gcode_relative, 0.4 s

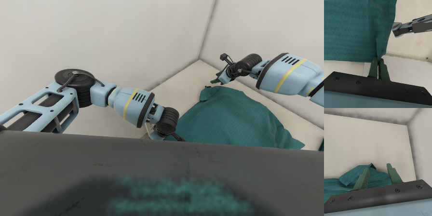R 667 -287 911, 52 19 -83, 75 -57 34, 49. L 293 29 822, -8 17 -98, -71 68 17, 5. Base. Camera 143 5 1371, 53 4 -85, 7 -100 0

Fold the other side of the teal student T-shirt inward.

T1 G91 G1 X6.4 Y4.4 Z-17.8 A2.5 B5.1 C-1.3 S52.2
T2 G91 G1 X0.0 Y0.0 Z0.0 A0.0 B0.0 C0.0 S6.7
